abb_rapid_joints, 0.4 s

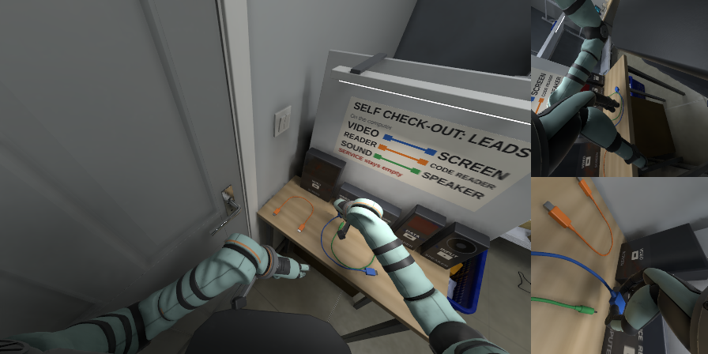R joints 16 26 -19 100 31 -79 18, 497 -254 60, 16 -37 -92, 91 42 -1, 9, tips 15 24 91, 16 52 93, 5 38 53. L joints 15 14 -50 132 57 -105 5, 258 -32 136, 31 0 -95, 0 100 0, 81, tips 13 10 103, 18 -89 104, 3 -90 105. Torso joints 371. Base. Camera 86 5 655, 70 5 -71, 7 -100 0
T_ROB_R: MoveAbsJ [15.9,25.9,-19.2,100.5,30.7,-79.3,18.3], vmax, fine, tool0;
T_ROB_R: g_MoveTo 8.6;
T_ROB_R: Set_thumb [14.5,23.5,91.3];
T_ROB_R: Set_index [15.5,52.0,92.8];
T_ROB_R: Set_middle [5.4,37.5,52.6];
T_ROB_L: MoveAbsJ [15.4,14.0,-49.6,131.9,57.2,-104.6,5.0], vmax, fine, tool0;
T_ROB_L: g_MoveTo 80.6;
T_ROB_L: Set_thumb [12.7,10.3,103.3];
T_ROB_L: Set_index [17.8,-89.0,104.3];
T_ROB_L: Set_middle [3.4,-89.5,105.2];
Set_torso [371.0];
Set_base [0.0,0.0,0.0];

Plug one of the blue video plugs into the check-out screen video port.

T_ROB_R: MoveAbsJ [28.3,24.9,-26.8,85.9,39.4,-67.2,2.2], vmax, fine, tool0;
T_ROB_R: g_MoveTo 0.0;
T_ROB_R: Set_thumb [16.3,41.6,80.9];
T_ROB_R: Set_index [18.8,31.9,79.5];
T_ROB_R: Set_middle [5.4,37.5,52.5];
T_ROB_L: MoveAbsJ [15.3,14.0,-49.6,131.9,57.2,-104.7,5.1], vmax, fine, tool0;
Set_base [0.1,0.0,0.0];
